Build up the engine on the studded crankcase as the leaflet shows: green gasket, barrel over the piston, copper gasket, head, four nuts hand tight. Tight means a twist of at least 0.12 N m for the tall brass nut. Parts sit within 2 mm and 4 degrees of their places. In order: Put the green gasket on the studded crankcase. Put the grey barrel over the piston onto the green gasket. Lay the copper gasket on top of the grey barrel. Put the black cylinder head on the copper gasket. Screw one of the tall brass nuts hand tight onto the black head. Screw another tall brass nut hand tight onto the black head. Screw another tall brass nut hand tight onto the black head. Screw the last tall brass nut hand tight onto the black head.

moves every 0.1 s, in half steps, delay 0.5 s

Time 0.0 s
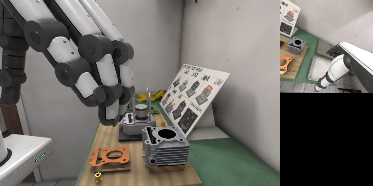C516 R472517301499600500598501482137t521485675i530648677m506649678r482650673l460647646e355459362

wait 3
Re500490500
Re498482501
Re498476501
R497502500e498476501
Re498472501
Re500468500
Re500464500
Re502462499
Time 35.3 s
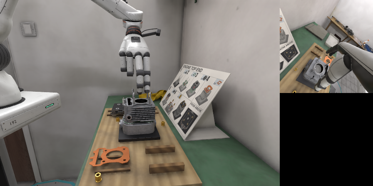C516 R499534397499600500510500400137t522485675i534648677m508648678r486556599l470555586e402426398

R448538410493500498500t500507500i500490500m500488500
R448540410493500498500t500501500i500501500m500500499
R448540413492500499500t500509500i500498500m500498500r500501498l501501499
R450542416492500499500t500501500m500497500r500500499l501500500
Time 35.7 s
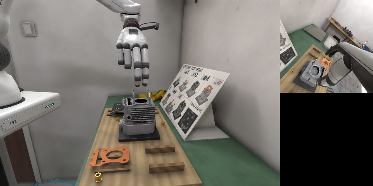C516 R495527390499600497511497401110t521503677i534633678m509635678r486557594l470555585e395423395

R454554424492498499500t500501500m500495500
R462572440492498499500i500497500m500496500l500500501
R475590461492500499500i500497500
R489600483492500499500i500497500m500498500
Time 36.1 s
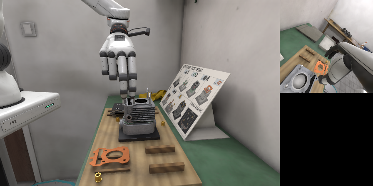C516 R484536370500600494511494401092t521512677i534626679m509625678r486557594l470555585e388420389

R496594495t500508500m500496500r500500499l500500499
R498578501494500500500t501518499i500493500m500491499r500500496l501500496
R498550501t500498500i500499500m500501500r500501500l501500500
R498522501m500503500r500500501
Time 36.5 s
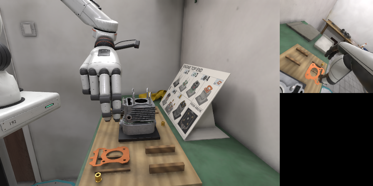C516 R477547357501599490513490401086t521515677i534623678m509621678r486557594l470555585e388420387

Rl500500502
Rt500496500r500500501
hold
hold
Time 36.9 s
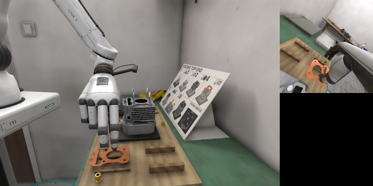C516 R475568354500599485513485402069t522525676i534617678m509614677r486557591l470556583e405427390

hold
R499500498
R500500500
hold
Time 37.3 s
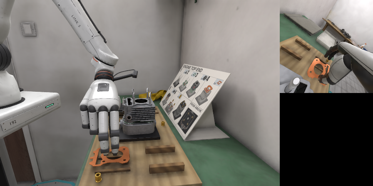C516 R475569354501599485513485402084t521514677i534619678m509619678r486557594l470556584e405427390

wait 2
R497516500
R497532500
R497534500
R500526500
R500518500
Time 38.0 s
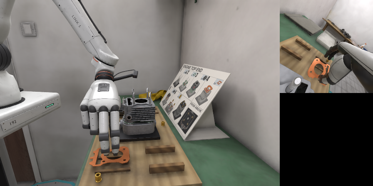C516 R476570354501599485513485402084t521514677i534619678m509619678r486557594l470556584e406427390

R497516500
R497508500
hold
hold
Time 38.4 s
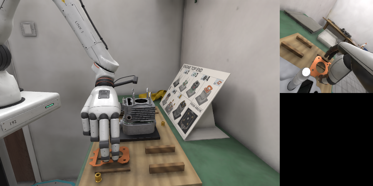C516 R475576355501599485513485402084t521514677i534619678m509619678r486557594l470556584e410430390

Rt500503500i500498500m500497500
Rt500509500i500493500m500492500
Rt500512500i500489500m500488500
Rt500511500i500489500m500488500
Rt500504500i500494500m501500500
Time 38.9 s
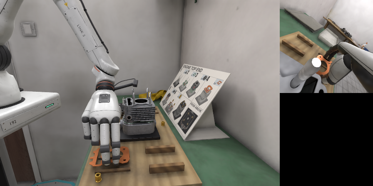C516 R476578355501599485513485402084t521514677i534619678m509619678r486557594l470556584e413431390

Ri500499499m500499499r500500499
Rt500506499i500499499m500498499r500500496l501500497
Rt500508499i500498499m500495499l501501496
Rr500500496
Rr500500496l501501496
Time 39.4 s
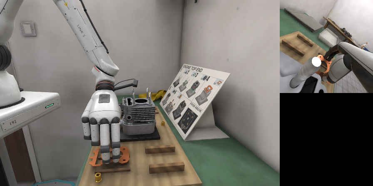C516 R475579355501599485513485402063t521524677i534609679m509608678r486557594l470556584e413431390

Rr500500496
Rr500501496l501501497
Rr500501496l500501497
Rr500501496l500501497
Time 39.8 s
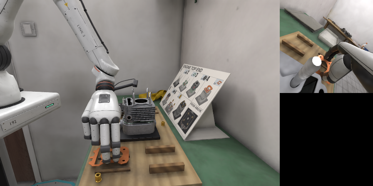C516 R475579355501599485513485402062t521525677i534607678m509609678r486557591l470556582e413431391

R499496498
R499494498r499501497l500501497
R499492498
R497492500
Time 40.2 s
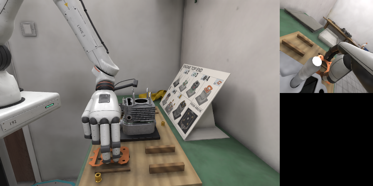C516 R475579355501599485513485402061t521526677i534607678m509609678r486557586l470557578e413431391

R497492500r500502499
R499490498r500502499
R499488498r500502499l500500499
R499486498r499502499
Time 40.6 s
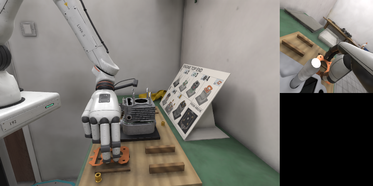C516 R476578355501599485513485402060t521526677i534607678m509608678r486558582l470558574e412431390

R497482500
R497478500
R500474500
R499474498
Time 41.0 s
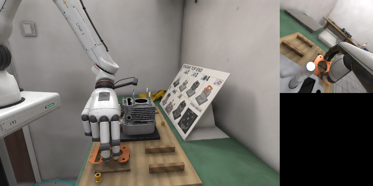C516 R475576355501599485513485402059t521527677i534607678m509608678r486560580l469559573e411430390

R499484498
hold
hold
R499472498
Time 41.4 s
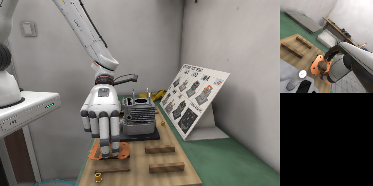C516 R475573355501599485513485402059t521527676i534607677m509608678r485561579l469559572e408429390

R499440498502500499500
R497414500503500497500
R497402500504500499500
R500394503506498500500
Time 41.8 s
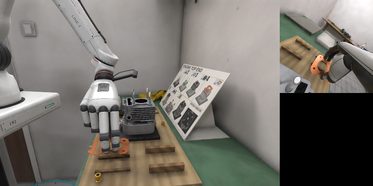C516 R475570355501599485513485402059t521527676i534606677m509608678r485561579l469559572e406427390

R506394510506498500500
R520408536506498500500
R534430563506498500500
R546454582506498500500
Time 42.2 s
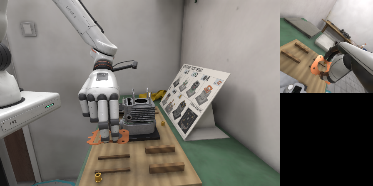C516 R475556355502599486513486402059t521527676i534606677m509608678r485561579l469559572e392421388

R551470591506500500500
R552478595506500500500
R552478595507498499500
R549484592507496499500t500507499i500495500m499494500
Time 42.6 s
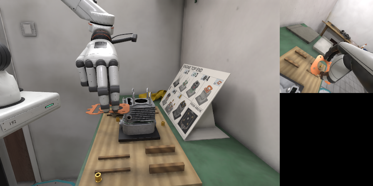C516 R478535360503599490514490401059t521527676i534606677m509608678r485561579l469559572e381418388

R547492586507496499500i500494500
R529520556507498499500t500498501i500498501m500499501r501496514l502496513
R512544521507500499500t500499501m500501501l502496512
R501536502t500495501r500498507l501498506
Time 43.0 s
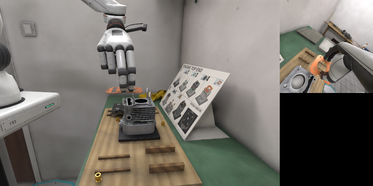C516 R489528380503600493514493401053t521531676i534605677m509605677r485561579l469559572e389420393

Rm500501500r500500503l500500502
Rr500500502l500500502
hold
hold
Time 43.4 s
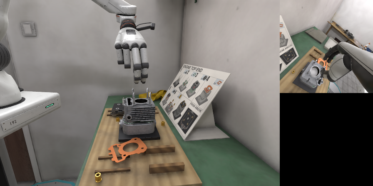C516 R497530395503600497515496401046t521534676i534601678m509601677r486558587l470556579e397424397

Rt500495501i499507501m500494497
Rt500481503i496517503m498476482
Rt500472502i492534501m499465459
Rt500463498i493538497m500468438
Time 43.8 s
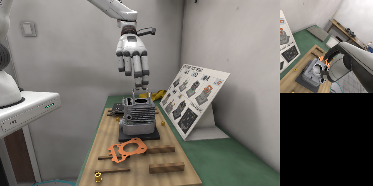C516 R497533395503600498515498401050t521531677i534602678m509602678r486557592l470555584e398424397

Rt500472496i492526495m502483453
Rt500482496i495512496
Rt500492498m501499492
Rm500501494
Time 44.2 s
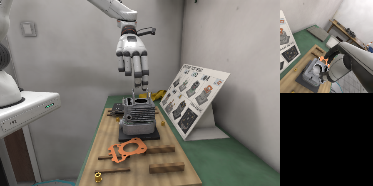C516 R497533395503600499515498401065t521514679i530621681m507578658r486557594l470555585e397424397

hold
R500500487506500500500t500512502i499488502
R500504463515504503500t500518502i499483502
R500510435529510504500t500516501i500483501
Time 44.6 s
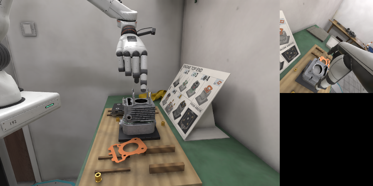C516 R497533395503600499515498401097t521486675i522647676m509561611r486557594l470555585e397424397

R500514411542514506500t500511500i500488500
R499516396549516506500t500511500i500488500
R499518391551518501500t500513500i500487500
R500518388550518500500t500512500i500488500
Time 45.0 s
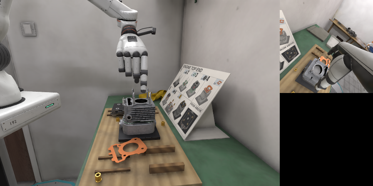C516 R498533394503600501515501401090t521490676i521641677m509562606r486557594l470555585e397424397

R498520386551518499500t500510500i500488500
R498532392550518497500t500509500i500488500
R496550409541516496500t500509500i500488500
R496572430531512497500t500509500i500488500
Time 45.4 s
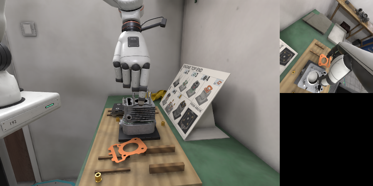C516 R498538374500593538502538407060t521510677i521620678m509562606r486557594l470555585e398423384

R496586464519508497500t500510500i500488500
R495594488t500510500i500488500
R497596500t500511500i500495500
R497588503t500511500i500494500
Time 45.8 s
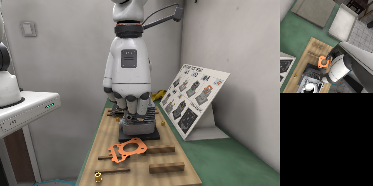C516 R499543355506575565493566425043t521521677i521607678m509562605r486557594l470555585e403426373

R497572503t500501499i500497499l500500499
R497548503t501503498i501491498m500500497r500500497l500501498
R497522503t500503500i500499500m500500501r499500500l501500500
Rt500503500i500499500m500500501l501500500
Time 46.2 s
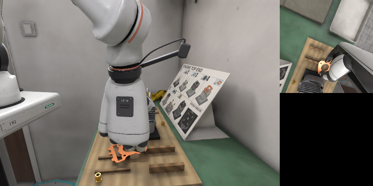C516 R499561348510566575491575435024t521533677i522593678m509562605r486557594l470555585e412435361

Rt500505500i500498500m500500498r500500499l501500498
Rt499500500i500501500m500500501r500500501l500500501
R498498501i499500500m500500501r500500501l500500501
Rt500503499i500497499m500500499r500500499l500501500
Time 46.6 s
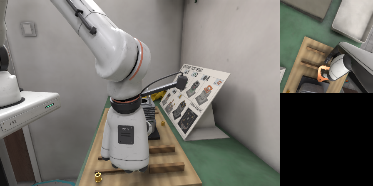C516 R499575348510566574490575434014t522539676i522587677m509562604r486557592l469556584e418440358

R500498503t500499500i499501500m500501500r500500501l501500500
Rt500503500i500498500m500500499r500500499l501500499
R498498501t500505499i500496499m500500497r500501496l500500497
Rt501509498i501492498m500500495r500500496l501500496
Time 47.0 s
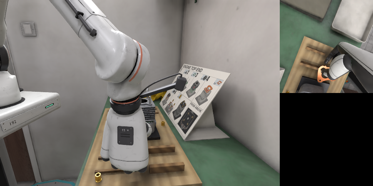C516 R498575349511567574490574434011t521542676i522588678m509562605r486557594l470555585e418440358

Rt500499501i499504501m500500502r500500502l500500501
Ri499507502m500500503r500500503
R495506504r500500503
R494514508497500500500m500500502r500500501
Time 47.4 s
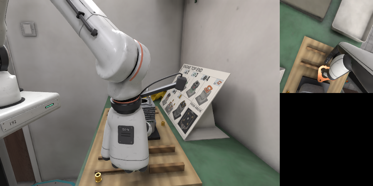C516 R499575349510567574490574434010t521544676i522587677m509562604r486557593l470556584e418440359

R495516512t500499500
R496512514
R498506513
R497500515
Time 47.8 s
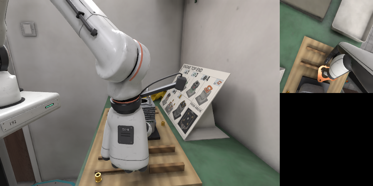C516 R499575349511567574490574434009t521545676i522588678m509562604r486557593l470556584e418440359

R500500518
R500500518
Ri499503500
hold
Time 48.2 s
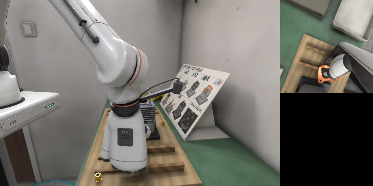C516 R498578352510568573490573433009t521544677i522587678m509562606r486557593l470556584e419441360

Ri499504501
Ri499504501
Rt500502500i499502501
Rt500505500i500497501
